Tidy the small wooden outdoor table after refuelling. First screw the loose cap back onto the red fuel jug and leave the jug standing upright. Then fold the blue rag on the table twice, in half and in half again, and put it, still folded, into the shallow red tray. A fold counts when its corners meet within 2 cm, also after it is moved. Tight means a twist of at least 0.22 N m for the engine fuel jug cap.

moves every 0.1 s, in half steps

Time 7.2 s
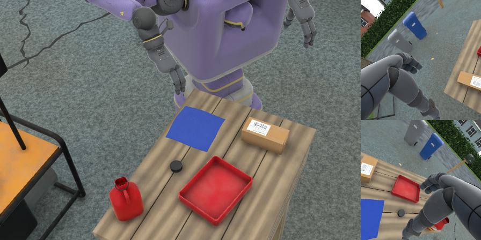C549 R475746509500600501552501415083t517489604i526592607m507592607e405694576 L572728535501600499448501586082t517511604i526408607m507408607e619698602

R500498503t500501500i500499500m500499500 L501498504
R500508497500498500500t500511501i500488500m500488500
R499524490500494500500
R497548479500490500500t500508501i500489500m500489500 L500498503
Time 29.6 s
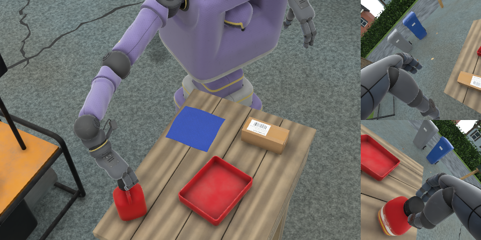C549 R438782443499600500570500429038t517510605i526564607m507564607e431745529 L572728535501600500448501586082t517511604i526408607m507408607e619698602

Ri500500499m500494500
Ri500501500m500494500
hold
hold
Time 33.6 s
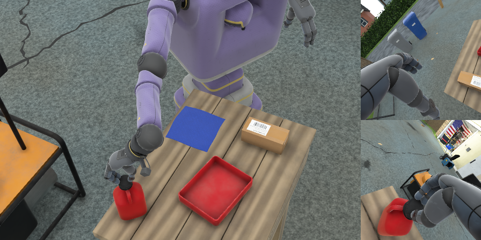C549 R437781444499600500400499509022t515518605i526556605m507556605e461741518 L573728535500600499448501586082t517511604i526408607m507408607e619699602

R508534500
hold
R507534502502500496500
R505524503t503521494i500486495m500494498
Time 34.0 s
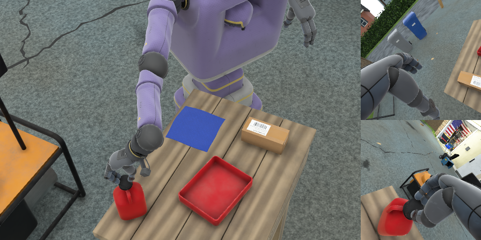C549 R437781444499600500400499510022t515518605i526556605m507556605e461740518 L573728535500600499448501586082t517511604i526408607m507408607e619699602

R503506503500500494500t502508499i500499500m500504501
R501500501t501492501i500514502m500512502
R503504503t501486501i500519501m500518501
R504508507t501482501i500521501m500519501
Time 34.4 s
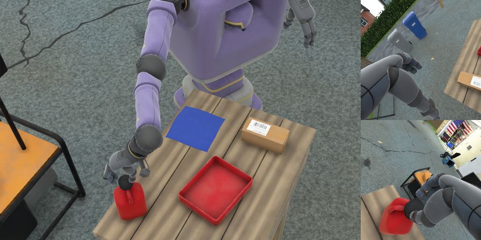C549 R437781443501600500400501510040t516514606i526569607m507569607e460741518 L573728535501600500448501585082t517511604i526408607m507408607e619699602

R504508507t501483500i500512500
R501508504501490499500t501487499i500504500m500504500
R501506504500476500500
R500506506500466500500t501496499i500499500m500499500
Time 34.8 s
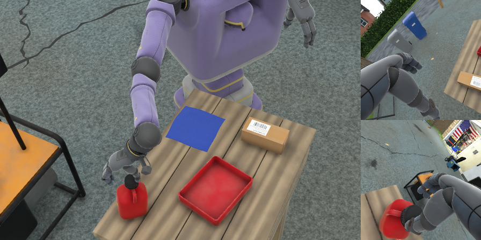C549 R437782443502600500400502498062t517499605i526576607m507576607e455745519 L572728535501600500448501586082t517511604i526408607m507408607e619698602

R501504507501462501500t501499500
R502504506500460503500t501501500
R502504506500454503500t500503501
R501504504501430501500t499504501
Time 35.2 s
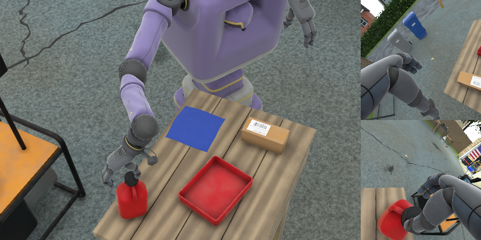C549 R437781443502600501406502465061t518499605i526576607m507576607e443751524 L573728535501600500448501586082t517511604i526408607m507408607e619698602

R500506503501408501500t499505501e415508543
R500506506500398503500t498506500
R501508507500396503500t498506500
R504508504499400501500
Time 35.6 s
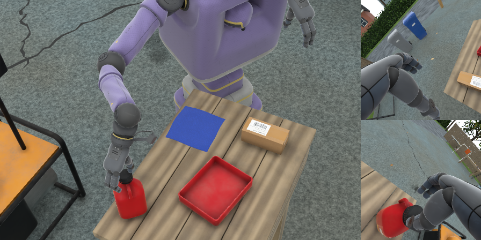C549 R437781444501600502455502411056t517505605i526576607m507576607e425750534 L572728535501600500448501586082t517511604i526408607m507408607e619698602

R503508503499406501500t498503500e459478526
R501508504499412501500
R498506504499422501500
R500506503499426501500
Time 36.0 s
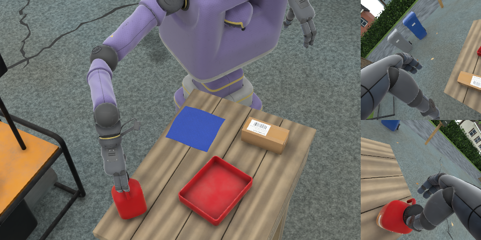C549 R437781444500600502516502401055t517505605i526576607m507576607e420747538 L572728535501600500448501586082t517511604i526408607m507408607e619698602

R501508501499426501500t498501501
R499508501499428501500
R500508503497432500500
R503510503497456500500
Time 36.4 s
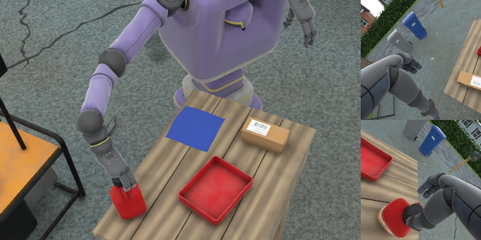C549 R437781444499600501561502420055t517505606i526576607m507576607e427747532 L572728535501600500448501586082t517511604i526408607m507408607e619698602

hold
R498510504499496501500
hold
hold
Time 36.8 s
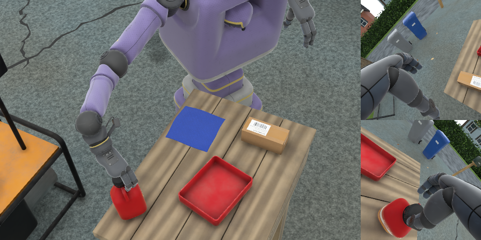C549 R437781444498600501563502423054t517506606i526576607m507576607e428746531 L572728535501600500448501586082t517511604i526408607m507408607e619698602

R498510507t499504500i500495500m500495500
R497510511t500503500
Rt500503500i500495500m500495500
R500510506t500504500i500495500m500495500
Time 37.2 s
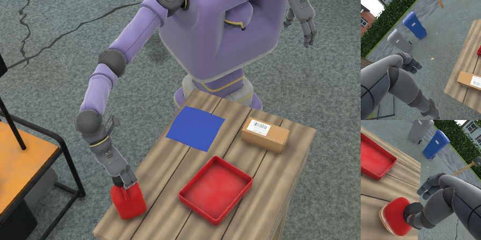C549 R437781445498600501563502423047t517509606i526571607m507571607e427747532 L572728535501600500448501586082t517511604i526408607m507408607e619698602

Ri500495500m500495500
Rt499504500i500495500m500495500
Rt499504500i500495500m500495500
Rt499504500i500494500m500494500
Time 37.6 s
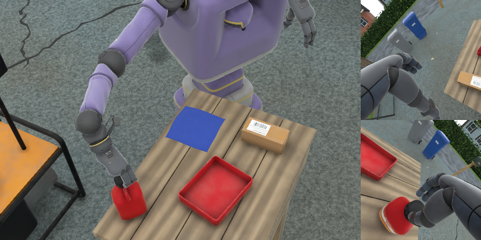C549 R437781445498600501563502422035t518515605i526565607m507565607e426747532 L573728535501600500448501585082t517511604i526408607m507408607e619698602

Rt499503501i500494500m500494500
Rt498503501i500494500m500494500
Rt498502501i500494500m500499500
Rt498503500i500494499
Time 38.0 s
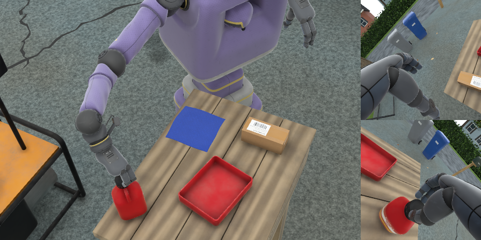C549 R437781445499600501563502423028t519517606i526561607m507561607e426747533 L573728535501600500448501586082t517511604i526408607m507408607e619698602

Rt498505499i500493499
hold
Rt498505500
R498516504t498500500
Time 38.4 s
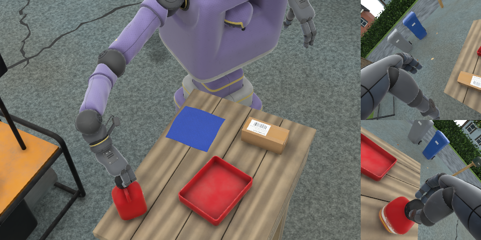C549 R437781445499600501563501423028t519518606i526561607m507561607e426747533 L573728535501600500448501586082t517511604i526408607m507408607e619698602

R498522504
R497528503t498501500i500498499m500498499
R497530503t499508499i500494498m500496499
R497532503t498509499i500493498
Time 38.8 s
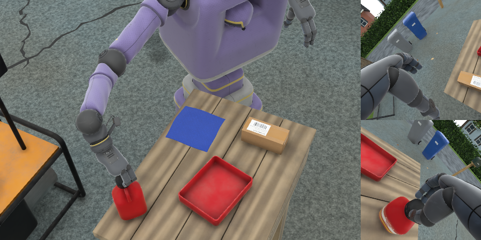C549 R438781445499600500563501422028t519518605i526561607m507561607e427747533 L573728535500600499448501586082t517511604i526408607m507408607e619698602

R496534501501504501500m500495499
R493536501503532500500t498509499
R491536502503564500500
R493536504501578499500
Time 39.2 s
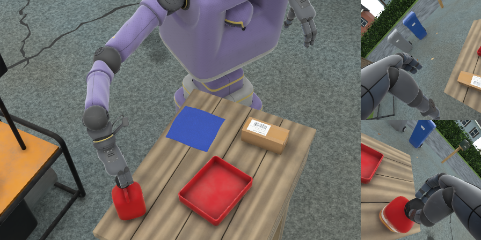C549 R437781445499600501536502407028t519518605i526561607m507561607e422748536 L573728535500600500448501586082t517511604i526408607m507408607e619699602

R498538504501580499500t498510498i500491497m500494498
R500538503503580500500t498511498i500490497
R497538503501572501500t498513498m500493498
R497540503500556500500
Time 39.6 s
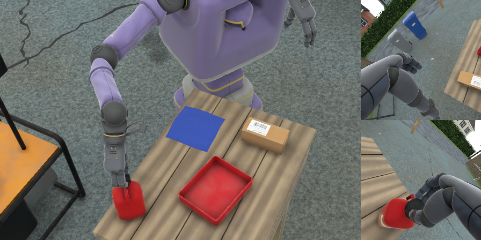C549 R437781445500600501482501402028t519517605i526560607m507561607e419747539 L573728535500600500448501586082t517511604i526408607m507408607e619699602

R498540504501546501500t499515497i500489496
R498540504503544503500
R501540504501544501500t499517497i500488496m500492498
R500540506501544501500
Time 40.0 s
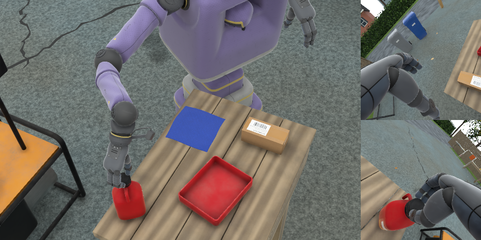C549 R437782445502600501451501413027t519518605i526561607m507561607e423750536 L573728535500600499448501586082t517511604i526408607m507408607e619699602

R500542506503542503500t499519497i500486496
R500540506503542503500
R500540506503544503500t499521496i500485495m500491498
R501542504504544504500
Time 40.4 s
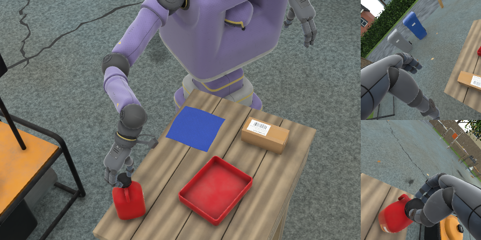C549 R437781445503600500426502433027t520519605i526561607m507561607e429752532 L573728535500600499448501586082t517511604i526408607m507408607e619699602

R501542504504544504500t499522494i500483494m500490497
R501540507504544504500
R501540507504542504500t500524493i500482493m500489496
R502538506504542504500
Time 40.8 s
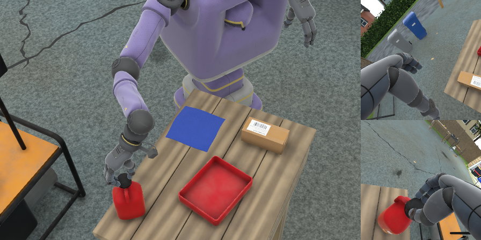C549 R437782444503600499409502459026t521519605i526561607m507561607e437752528 L573728535500600499448501586082t517511604i526408607m507408607e619699602

R502538506505544503500t499525493i500481493
R504538507505544503500
R504536507504542504500
R504536507504542504500t498526492i500481493m500489497
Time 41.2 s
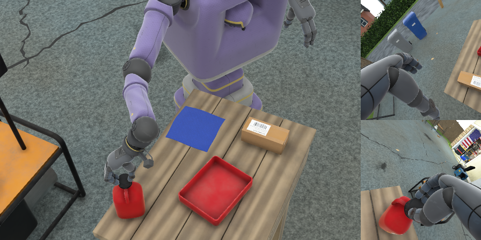C549 R437782444503600499401503490026t522519605i526560606m507560606e447750523 L573728535500600499448501586082t517511604i526408607m507408607e619699602

R504536507505532503500
hold
R502536506504504504500
R501536507
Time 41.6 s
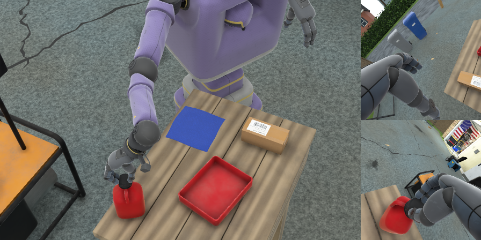C549 R437782444502600498400502501025t522519605i526560606m507560606e453747520 L573728535500600499448501586082t517511604i526408607m507408607e619699602

hold
hold
R502524506t499513497i500491497m500495498
R501504504508500506500t500499500i500501500m500501500
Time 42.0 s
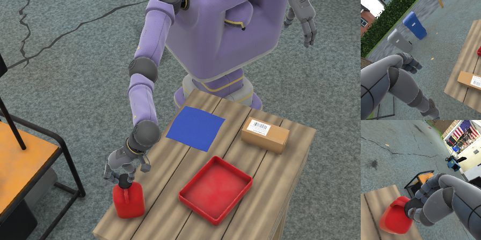C549 R437782444502600499400502501026t522519605i526560606m507560606e453747520 L573728535500600500448501585082t517511604i526408607m507408607e619699602

R503500503508500506500t500497500i500503500m500503500
R504506504504500504500t500495500i500504500m500504500
R505508509t498488500i500511500m500512500
R504508507t496482501i500512500m500515500
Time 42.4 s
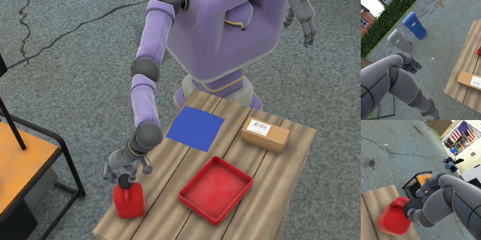C549 R437781444500600502400500501037t522515605i526568607m507568607e454745520 L572727535501600500448501586082t517511604i526408607m507408607e619698602

R501508504501486501500t494481500i500510500m500511500
R501510504501462501500t493484500m500505500
R500510506501448501500t494490499
R501510507500438503500t495496500
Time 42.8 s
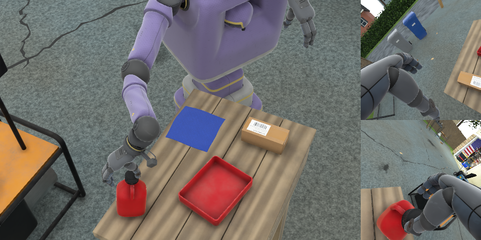C549 R437781444500600501404500473063t516496605i526575607m507575607e446750523 L572728535501600500448501586082t517511604i526408607m507408607e619698602

R501510507501424504500t496500500
R500510506501412504500t497503500e415506546
R501510504500406503500t499506501
R501510504500420503500t501507501
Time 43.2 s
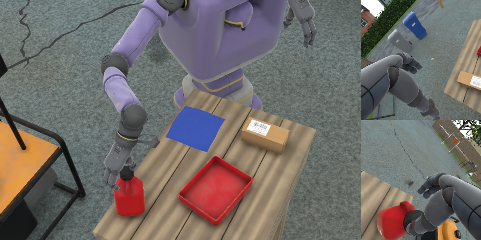C549 R437781445499600501439500421062t512497605i526575607m507575607e428752533 L572728535501600500448501586082t517511604i526408607m507408607e619698602

R503508503500456503500t503507501
R503508503t503508501
R503510503499496501500t503508501
Rt503508501
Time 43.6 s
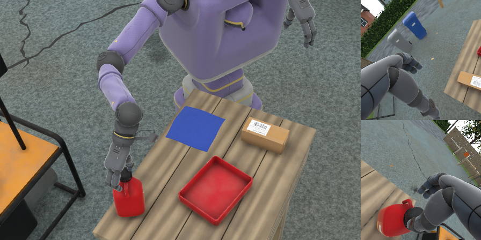C549 R437781444498600501449500414057t515503605i526575607m507575607e424751535 L573728535500600500448501586082t517511604i526408607m507408607e619698602

Rt503507500
R501510504t503505500
hold
hold
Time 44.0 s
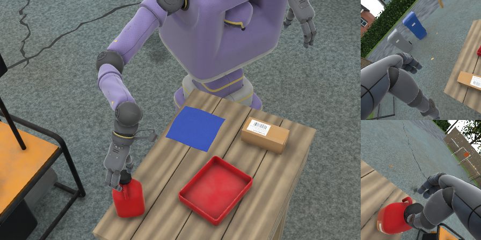C549 R437781444498600501449500414050t518509605i526575607m507575607e424750535 L572728535501600500448501586082t517511604i526408607m507408607e619698602

Rt501499501
Rt500498501
Rt500497501
R501508504t499496501
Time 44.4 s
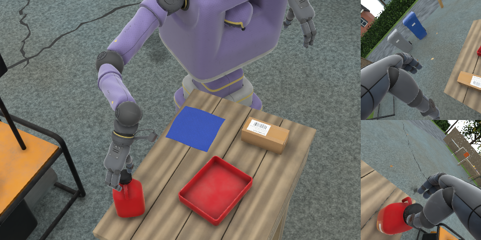C549 R437781445498600501449500414052t518508606i526575607m507575607e424750535 L572728535501600500448501586082t517511604i526408607m507408607e619698602

R501504504t499496500
R501500504
R501496504t499498500
R500492503t499498500
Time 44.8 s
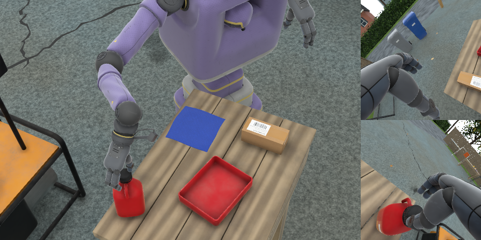C549 R437781445498600501449500414055t517505606i526575607m507575607e424750535 L572728535501600500448501586082t517511604i526408607m507408607e619698602

R500488500
R500486500t499500500
R499486501499492501500
R500490503499460501500t500501500
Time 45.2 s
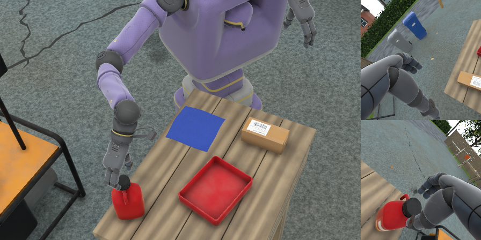C549 R437779444497600500455499411056t517504606i526575607m507575607e424750535 L572728535501600500448501586082t517511604i526408607m507408607e619698602

R500496503500430500500
R498496504500418500500
R498496504499418499500e484484509
R500496503497422500500
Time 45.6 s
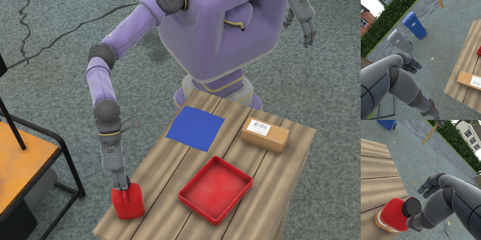C549 R436779444498600499513499401055t517504606i526575607m507575607e418746539 L572728535501600500448501585082t517511604i526408607m507408607e619698602

R501496504499426501500
R501498504500428500500
R501498504500430500500
R503496503499436501500
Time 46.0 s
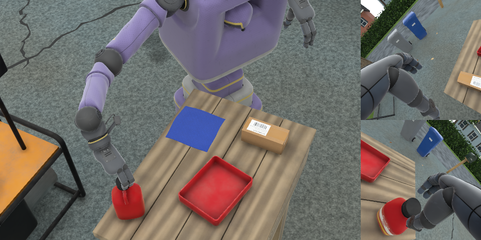C549 R436779444500600498561499421055t517504606i526575607m507575607e424747534 L572728535501600500448501586082t517511604i526408607m507408607e619699602

R504496504499460501500
hold
hold
hold
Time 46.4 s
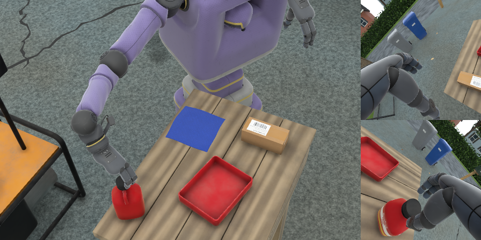C549 R437779444500600498570499429055t517504606i526575607m507575607e429745531 L572728535501600500448501586082t517511604i526408607m507408607e619699602

R498510504t500504500i500495500m500495500
R497522503
R497520503i500495500m500495500
R498512504t500504500i500495500m500495500
